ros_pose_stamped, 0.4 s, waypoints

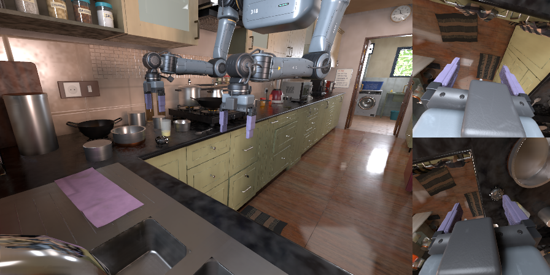R 469 -347 1110, 0 0 -100, 0 -100 0, 94. L 454 101 1081, 0 0 -100, 0 -100 0, 94. Base. Camera 995 452 1260, -71 -64 -30, -67 74 1
right_pose: {position: {x: 0.4686, y: -0.3469, z: 1.1104}, orientation: {x: 1.000, y: 0.000, z: 0.000, w: 0.000}}
right_gripper: {position: 0.0940}
left_pose: {position: {x: 0.4536, y: 0.1011, z: 1.0805}, orientation: {x: 1.000, y: 0.000, z: 0.000, w: 0.000}}
left_gripper: {position: 0.0940}
base: {forward: 0.0000, left: 0.0000, turn_left: 0.000}

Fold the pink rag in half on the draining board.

right_pose: {position: {x: 0.4683, y: -0.3468, z: 1.1103}, orientation: {x: 1.000, y: 0.000, z: 0.000, w: 0.000}}
left_pose: {position: {x: 0.4533, y: 0.1012, z: 1.0803}, orientation: {x: 1.000, y: 0.000, z: 0.000, w: 0.000}}
base: {forward: -0.0067, left: -0.0084, turn_left: 0.093}
